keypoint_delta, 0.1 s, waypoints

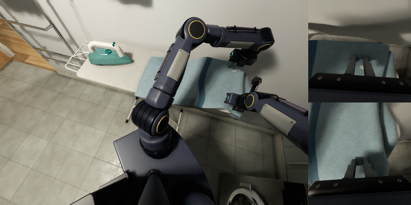R 385 563 288, 14 87 48, 96 1 -30, 20. L 459 564 515, 7 97 25, 96 0 -30, 20. Camera 1534, 0 90 44, 100 0 0

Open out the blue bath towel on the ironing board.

R531502493501500499501500498 L529502493507499497498500500
